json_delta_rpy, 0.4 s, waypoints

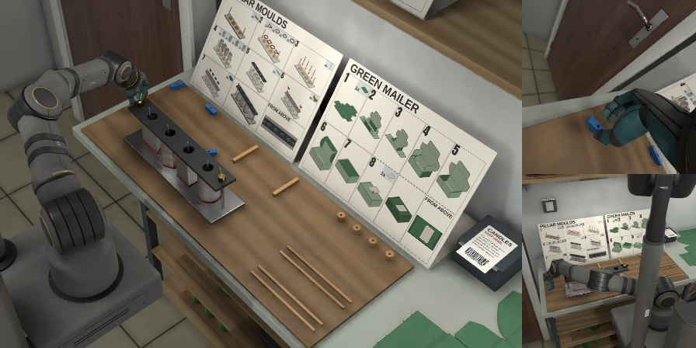R 482 442 44, 0 0 -100, 87 49 0, 24, tips 12 21 105, 20 57 105, 5 57 105. Base. Camera -308 -939 1349, 47 53 -71, 75 -66 1

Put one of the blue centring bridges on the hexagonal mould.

{"arm": {"position": {"x": -0.7, "y": -0.3, "z": -17.1}, "rotation": {"roll": 0.0, "pitch": 0.1, "yaw": 0.1}, "thumb": {"thumb_x": -0.3, "thumb_y": -0.6, "thumb_z": -0.3}, "index": {"index_x": 0.0, "index_y": 0.2, "index_z": 0.0}, "middle": {"middle_x": 0.0, "middle_y": 0.2, "middle_z": 0.1}}}
